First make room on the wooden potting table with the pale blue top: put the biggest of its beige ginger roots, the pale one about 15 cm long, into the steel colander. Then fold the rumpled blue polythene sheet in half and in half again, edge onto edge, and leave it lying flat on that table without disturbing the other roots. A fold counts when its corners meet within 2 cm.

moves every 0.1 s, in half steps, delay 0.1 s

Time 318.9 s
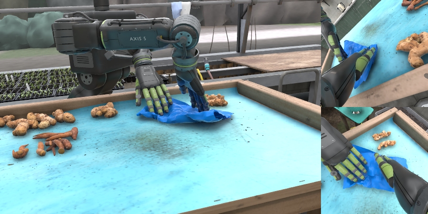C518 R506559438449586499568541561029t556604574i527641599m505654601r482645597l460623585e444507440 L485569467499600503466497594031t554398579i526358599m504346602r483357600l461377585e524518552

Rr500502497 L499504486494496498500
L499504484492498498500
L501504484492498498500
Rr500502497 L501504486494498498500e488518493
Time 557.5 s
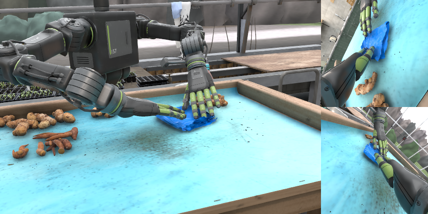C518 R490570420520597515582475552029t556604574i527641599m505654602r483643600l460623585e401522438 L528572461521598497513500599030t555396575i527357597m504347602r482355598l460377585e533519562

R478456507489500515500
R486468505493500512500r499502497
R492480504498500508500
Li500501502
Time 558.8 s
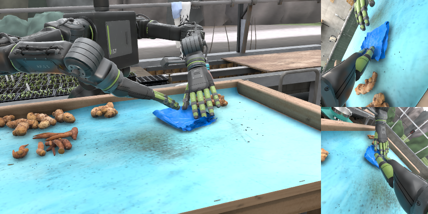C518 R485562420509599509584488554029t556604574i527641599m505654602r483643600l460623585e398517438 L528571461521598497513500599030t555396575i526357597m504347602r482355598l460377585e533519562

R498496504r500502497 L500458502i500500499m500499499
L508458502496500502500i500499499
L518468501494500506500i500499499
Rr499502497 L538488498487500509500
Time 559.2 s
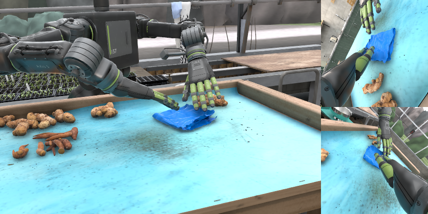C518 R485562420509599509584488554029t556604574i527641599m505654602r483642601l460623585e398517438 L529564461521598497513501599029t555396575i526357597m505347602r482355598l460377585e534515562

L556506495481500511500e511524517
L566518496479500513500
Rr500503497 L562518496481500513500
L546516497485500509500
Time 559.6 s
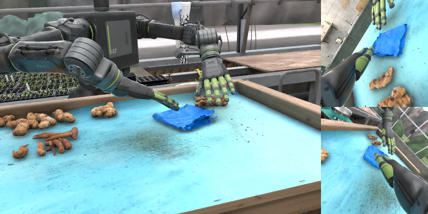C518 R485562420509599509584488554029t556604574i527641599m505654602r483641602l460623585e398517438 L539564459513598485513513598030t555396575i526357597m504347602r482355598l460377585e536520566

L528508498490502505500
Rr500502497 L514502501494502504500
Rr500502497
hold
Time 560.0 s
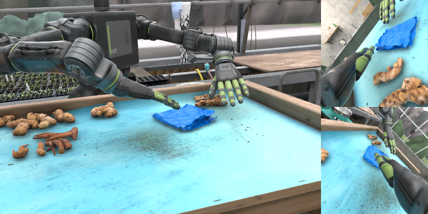C518 R485562420509599509584488554029t556604574i527641599m505654602r483644599l460623585e398517438 L546567458507597477513522597030t555396575i526357597m504347602r482355598l460377585e535525567

Rr500502497
hold
R510498505
R522500505498500498500r500502497
R542504508
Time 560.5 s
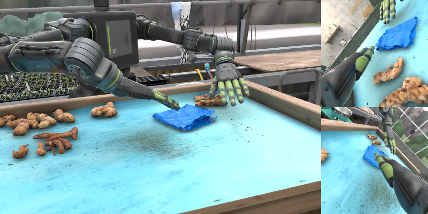C518 R486562420509599509584488554029t556604574i527641599m505654602r483642601l460623585e398517438 L546567458507597477513522597030t555396575i526357597m504347602r482355598l460377585e535525567

R558508509498500498500
R559512512500500496500r499502497 L498500498504500498500
R550516509 L494502492508500498500e484480471
R530524506e528508498 L489506485512502497500e473474456
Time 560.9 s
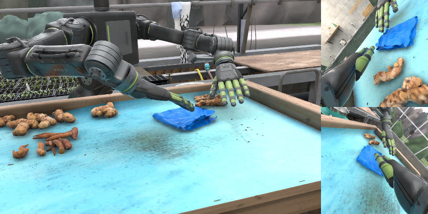C518 R497564422511599508583487554029t556604574i527641599m505654602r483641602l460623585e407520437 L547567458508597478513521597030t555396575i526357597m504347602r482355598l460377585e535525566

R514530505r500503497 L491510483516502497500e457482445
R506528504 L491516489512502499500e463494456
R502528504 L494518496506500498500
R502522504r500502497 L500516502
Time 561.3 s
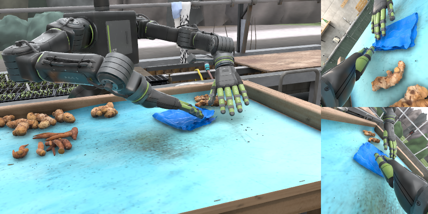C518 R501571422511599509583486554029t556604574i527641599m505654602r483643601l460623585e411522437 L545570454508599488514511598030t555396575i526357597m504347602r482355598l460377585e529521557

R502518506r500502497 L500514504500500500500
R502510504 L498508504
Rr500502497
hold
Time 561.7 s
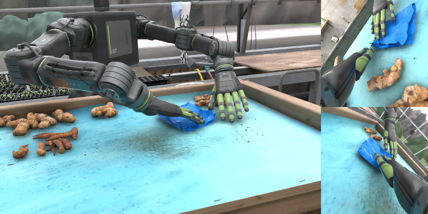C518 R502575423512599509583485554029t556604574i527642599m505654601r483643600l460623585e411524437 L545574454509599489514510598030t555396575i526357597m504347602r482355598l460377585e527522556

hold
hold
R500502502 L498498504
L494500506
R498502504 L490500507
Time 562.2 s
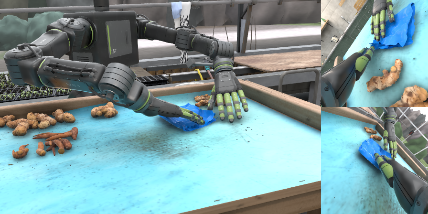C518 R502575423512599509583485554029t556604574i527642599m505654601r483643600l460623585e411524437 L545574454509599489514510598030t555396575i526357597m504347602r482355598l460377585e527522556

L488500507
L486498507
L486498507
L488494507
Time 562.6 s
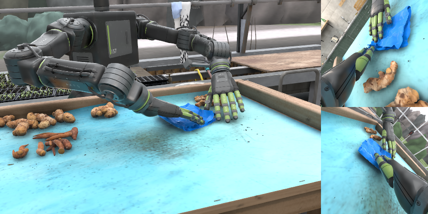C518 R502575423513599509583485554029t556604574i527642599m505654601r483643600l460623585e411524437 L542574455509599488514510598030t555396575i526357597m504347602r482355598l460377585e529523558

L488492507
L488492505
L490494505
L492494506
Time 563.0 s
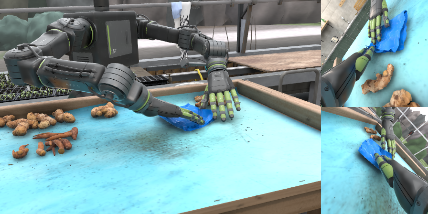C518 R502575423513599509583485554029t556604574i527642599m505654601r483643600l460623585e411524437 L540573455509599488514510598030t555396575i526357597m504347602r482355598l460377585e530522559

L494496506
Rr499502497 Li501500500
hold
hold
L506498500
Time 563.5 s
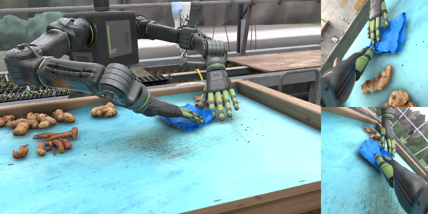C518 R502575423513599509583485554029t556604574i527642599m505654601r483643600l460623585e411524437 L539573456509599489514510598030t555396575i527357597m504347602r482355598l460377585e531522560

L514498499
L520496497
L522490499496500500500
L521480509490498501500
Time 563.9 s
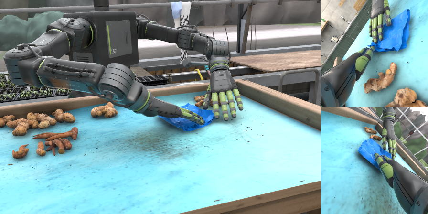C518 R502575423513599509583485554029t556604574i527642599m505654601r483643600l460623585e411524437 L542573455509599488514510598030t555396575i527357597m504347602r482355598l460377585e529522558

L521472519484498503500
R500500504 L517472521484498501500
L511478517488498501500
L503486510
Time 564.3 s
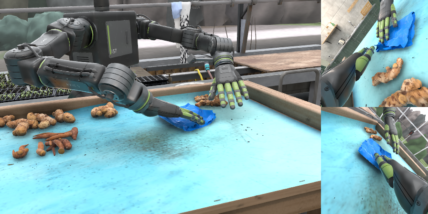C518 R502575423512599509583485554029t556604574i527642599m505654601r483643600l460623585e411524437 L546568457508597478513520597030t555396575i527357597m504347602r482355598l460377585e535523565

L500494504498500502500
hold
hold
R498492504
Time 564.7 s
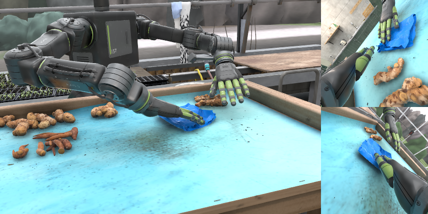C518 R502575423512599509583485554029t556604574i527642599m505655601r483643600l460623585e411524437 L547567458507597477513522597030t555396575i527357597m504347602r482355598l460377585e536523567

R498482504
R500468502
R500458502r500502497
R498454500
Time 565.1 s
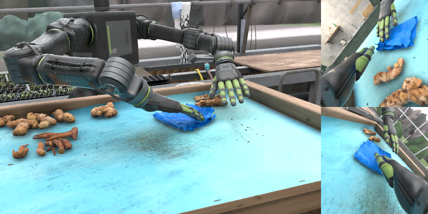C518 R502571423512599508583486554029t556604574i527641599m505654602r483642601l460623585e411523437 L547567458507597477513522597030t555396575i527357597m504347602r482355598l460377585e536523567

R498456494498502502500
R497458478496502508500r500503497
R496460464493504512500
R496460458493504512500 L500498504
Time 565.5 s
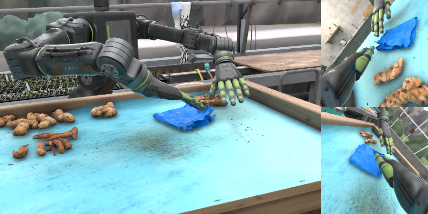C518 R502562419508600506584490553029t556604574i527641599m505654602r483643600l460623585e412520436 L546567458507597477513522597030t555396575i527357597m504347602r482355598l460377585e536523567

R496464460493504512500r500502497
R498472470493502510500r500502497
R497480482496502508500
Rr500502497
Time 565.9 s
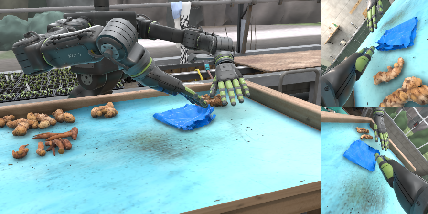C518 R501556410501600501586499551029t556604574i527641599m505654602r483643600l460623585e419517436 L547567458507597477513522597030t555396575i527357597m504347602r482355598l460377585e536523567

hold
R500498502
Rr499502497
hold
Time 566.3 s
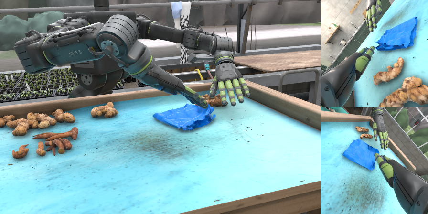C518 R501555409500600501586500551029t556604574i527641599m505654602r483642601l460623585e420516436 L547567458507597477513522597030t555396575i527357597m504347602r482355598l460377585e536523567

hold
Rr500503497
hold
R498496504
Rr500502497
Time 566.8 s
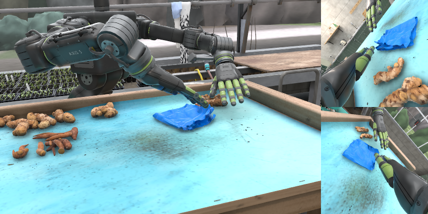C518 R501555409500600501586500551029t556604574i527641599m505654602r483644599l460623585e420516436 L547567458507597477513522597030t555396575i527357597m504347602r482355598l460377585e536523567

R500496504r500502497
hold
Rr500502497
R499496510500500502500
R501494520498500506500
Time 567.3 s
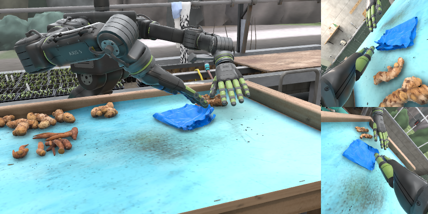C518 R501555410499600501586500551029t556604574i527641599m505654602r483643601l460623585e420516436 L547567458507597477513522597030t555396575i527357597m504347602r482355598l460377585e536523567

R504488534497500514500r500502497
R507484551497500522500e516482499
R508486561497500524500
R509490557499502522500r499502497
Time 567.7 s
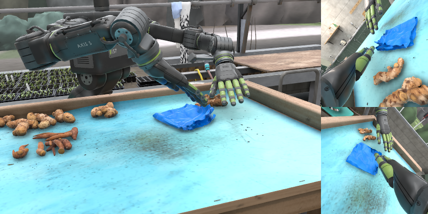C518 R502553418487599498585512551029t556604574i527641599m505654602r483642602l460623585e421514436 L547567458507597477513522597030t555396575i527357597m504347602r482355598l460377585e536523567

R506504542499502516500
R505520520500500508500
R504528506r500503497
R506528500
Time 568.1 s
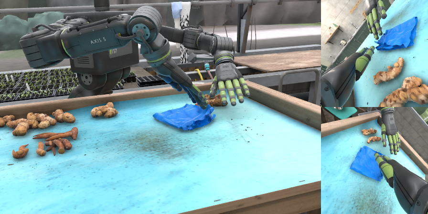C518 R502556424478597497584521550029t556604574i527641599m505654602r483641602l460623585e424514436 L547567458507597477513522597030t555396575i527357597m504347602r482355598l460377585e536523567

R508524500500500500500
R508520500r500502497
R508518500r500502497
R506516502
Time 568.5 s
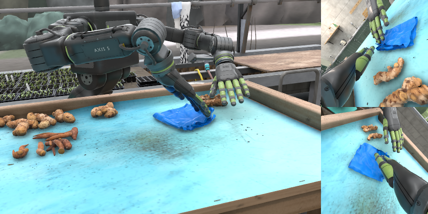C518 R504561424477597498584521550029t556604574i527641599m505654602r483643600l460623585e426516436 L547567458507597477513522597030t555396575i527357597m504347602r482355598l460377585e536523567

R504514502r500502497
R502512500
R502508502
Rr500502497
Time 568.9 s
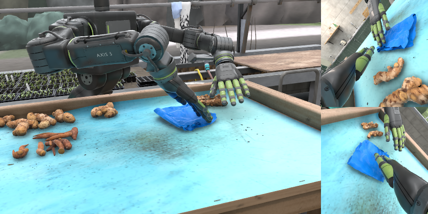C518 R505565423478597498584520550029t556604574i527641599m505654601r483642601l460623585e427517436 L547567458507597477513522597030t555396575i527357597m504347602r482355598l460377585e536523567

hold
hold
hold
R498488502
R498476502
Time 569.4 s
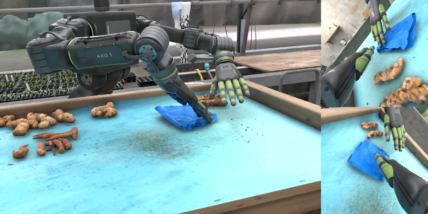C518 R505565424478597498584520550029t556604574i527641599m505654601r483642601l460623585e427518436 L547567458507597477513522597030t555396575i527357597m504347602r482355598l460377585e536523567

R496464504r500503497
R494458506
R484458505500500498500
R472464506500500496500r499502497
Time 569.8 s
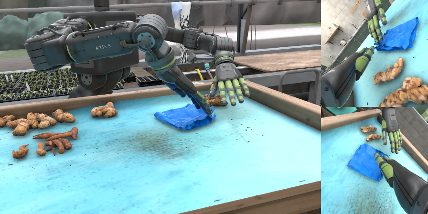C518 R504558424478597498584520550029t556604574i527641599m505654602r483644599l460623585e427516436 L547567458507597477513522597030t555396575i527357597m504347602r482355598l460377585e536523567

R449476509500500492500r499502497e436492498
R429486512501500486500e414492499
R421490511503500484500r500502497
R427492512503500486500
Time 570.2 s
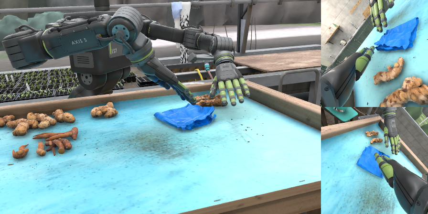C518 R493554425485599498585513550029t556604574i527641599m505654602r482643600l460623585e413514436 L547567458507597477513522597030t555396575i527357597m504347602r482355598l460377585e536523567

R447494509501498490500
R470494506r500502497
R488496505502500498500
hold
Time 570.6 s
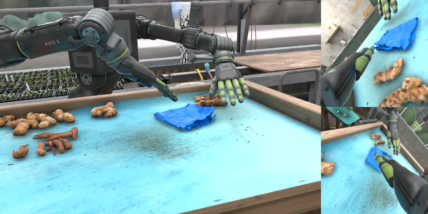C518 R483553426492600499586507551029t556604574i527641599m505654602r483642601l460623585e399513438 L547567458507597477512522597030t555396575i527357597m504347602r482355598l460377585e536523567

Rr500502497
hold
hold
Rr500503497
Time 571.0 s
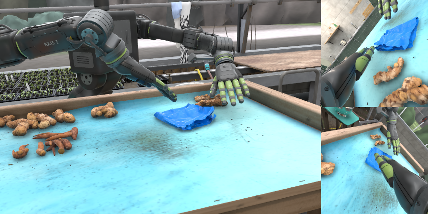C518 R483553426492600500586507551029t556604574i527641599m505654602r483641602l460623585e398513438 L547567458507597477513522597030t555396575i527357597m504347602r482355598l460377585e536523567

R504496502498500500500
R514496499496500500500
R530498494490498499500r499502497
R551498489486498499500r499502497
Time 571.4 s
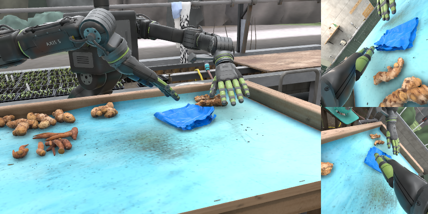C518 R485553425492600498586508551029t556604574i527641599m505654602r483644599l460623585e399513437 L547567458507597477513522597030t555396575i527357597m504347602r482355598l460377585e536523567

R567496486482498497500
R573496484480498497500r500502497
R573496484478498497500
R569496484480498499500e562496498
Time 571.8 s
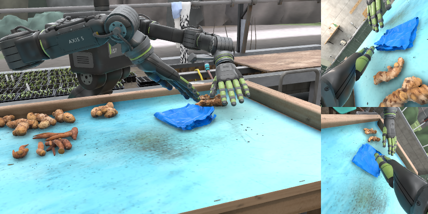C518 R500553421494599485585513551029t556604574i527641599m505654602r483642601l460623585e411514436 L547567458507597477512522597030t555396575i527357597m504347602r482355598l460377585e536523567

R557502487484498499500r500502497
R539512492488498497500
R520522497492498498500
R508526500r500503497
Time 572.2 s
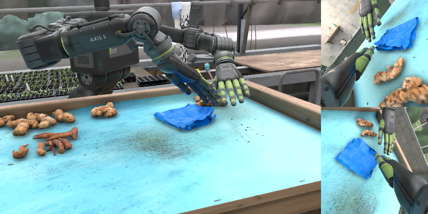C518 R511555418495597475585517551029t556604574i527641599m505654602r483641602l460623585e422514436 L547567458507597477513522597030t555396575i527357597m504347602r482355598l460377585e536523567

R504528500
R506526500
R506522500r500502497
R504518502r500502497
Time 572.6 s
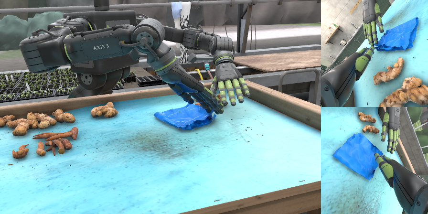C518 R512561418496596474584517551029t556604574i527641599m505654602r483644599l460623585e423516436 L547567458507597477513522597030t555396575i527357597m504347602r482355598l460377585e536523567

R504516502
R502516502r499502497
R500514502
R500510502
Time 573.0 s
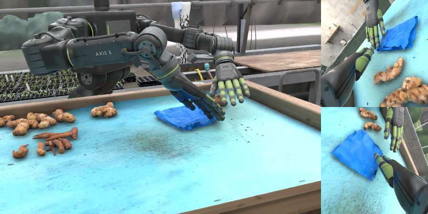C518 R513565418496596474584517551029t556604574i527641599m505654602r483643601l460623585e424518436 L547567458507597477513522597030t555396575i527357597m504347602r482355598l460377585e536523567

R502506502r500502497
R500502502
hold
Rr500503497
hold
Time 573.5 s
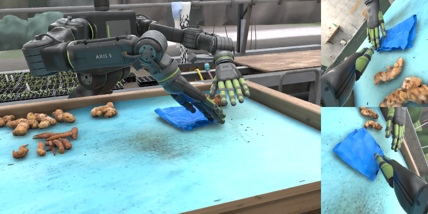C518 R514567418496597474585517551029t556604574i526642599m505654602r483642602l460623585e424519436 L547567458507597477513522597030t555396575i527357597m504347602r482355598l460377585e536523567

hold
R498488502r500502497
R498476504r500502497
R498464504
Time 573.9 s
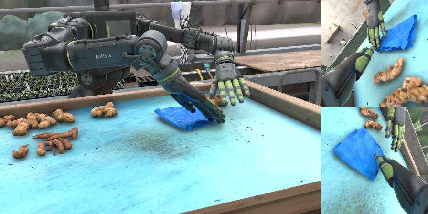C518 R513566417496597474584517551029t556604574i526642599m505654602r483644599l460623585e424519436 L547567458507597477513522597030t555396575i527357597m504347602r482355598l460377585e536523567

R496460504r500502497
R488460505502502500500
R479464509504502500500
R459472516510500501500r499502497
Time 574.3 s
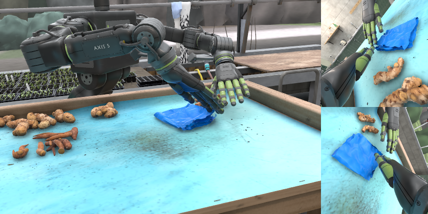C518 R512559418496597475585517550029t556604574i526641599m505654602r483642601l460623585e423516436 L547567458507597477513522597030t555396575i527357597m504347602r482355598l460377585e536523567

R437480520516502503500
R422486523520502503500e434490502
R418488525520502503500r500503497
R422488525520502503500
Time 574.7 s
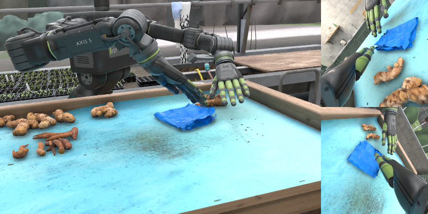C518 R500555421494599485585513551029t556604574i527641599m505654602r483642602l460623585e412515436 L547567458507597477513522597030t555396575i527357597m504347602r482355598l460377585e536523567

R430488524520502503500
R449490517514502501500r500502497
R467494512510502501500r500502497
R486496507
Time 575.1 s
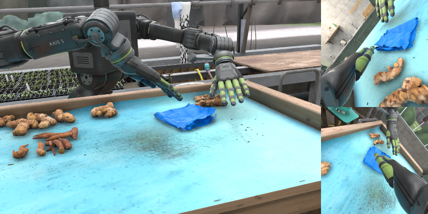C518 R485553426493600498586508551029t556604574i527641599m505654602r483644599l460623585e400513437 L547567458507597477513522597030t555396575i527357597m504347602r482355598l460377585e536523567

R496498504r500502497
hold
hold
R502506496502498496500r500502497 L488492501502498498500
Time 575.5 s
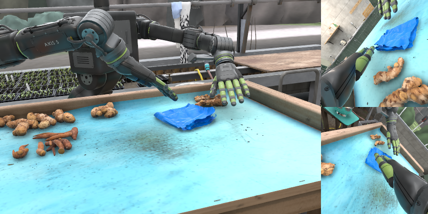C518 R483553426492600500586507551029t556604574i527641599m505654602r483642601l460623585e398513438 L547567458507597477512522597030t555396575i527357597m504347602r482355598l460377585e536523567

R505518490507496488500 L476486499506498496500e495476486
R507534482511496479500 L464482496512498493500e489464477
R510544475514496473500r499502497 L456478495517496491500e484460469
R514550471516496469500 L454482495514494493500e482468469
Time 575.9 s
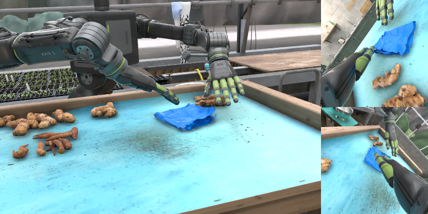C518 R485559423503600507585494553029t556604574i527641599m505654602r483642602l460623585e398514438 L541564457511598484512515598030t555396575i527357597m504347602r482355598l460377585e535519565

R516550471516494469500 L462488498512496495500e482478473
R514548475514496473500r500503497 L478504501508498496500e485492481
R509544483511496477500 L494516502
R507536490507498484500 L502518504
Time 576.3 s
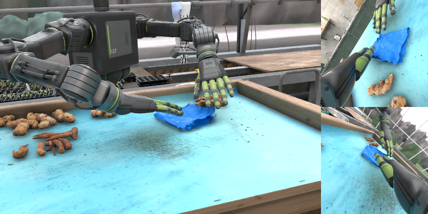C518 R489570417523595519579470553029t556604574i527641599m505654602r483642601l460623585e401520438 L535564456515599492509507599030t555396575i527357597m504347602r482355598l460377585e532514560

R504530496r500502497 L502516504
R500524500500500498500r500502497 L502514504
R498524502 L502514502
R498522504r500502497 L502514502
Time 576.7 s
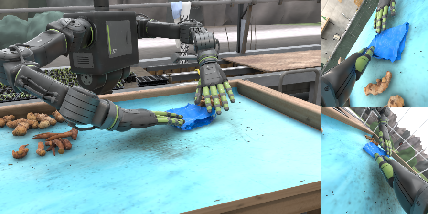C518 R490576416528593522577464553029t556604574i527641599m505654602r483643600l460623585e404524438 L536568456515599492509507599030t555396575i527357597m504347602r482355598l460377585e532516560

R500518504 L504514502
L504514502
L504514502
L502512502
